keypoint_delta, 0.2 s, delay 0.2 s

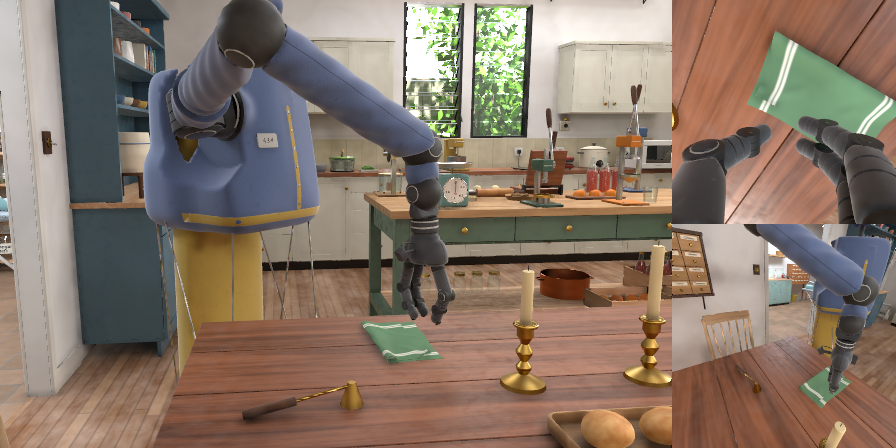R 199 382 1187, 5 100 0, -56 3 83, 32, tips 0 -27 177, 15 27 178, -15 27 178. Camera 464, 0 16 99, 100 0 0

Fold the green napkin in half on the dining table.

R502510474509499506492502477t500500500i500500500m500499500
